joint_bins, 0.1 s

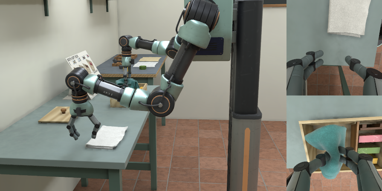R joints 26 47 67 42 -98 73, 498 -583 139, 3 0 -100, 1 -100 0, 13, tips 0 -15 144, 12 14 146, -12 14 145. L joints 19 0 91 11 -110 4, 512 197 85, -1 -17 -98, -100 -1 1, 50, tips 0 34 146, 12 -33 147, -12 -33 147. Torso joints 800. Base. Camera 83 1461 563, 15 -96 -24, -99 -15 -2

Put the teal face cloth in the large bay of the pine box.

130 126 121 125 131 124 1 128 128 128 128 128 128 128 128 128 128 128 128 128 128 128 101 128 128 128 128 128 128 128 128 128 128 128 128 128
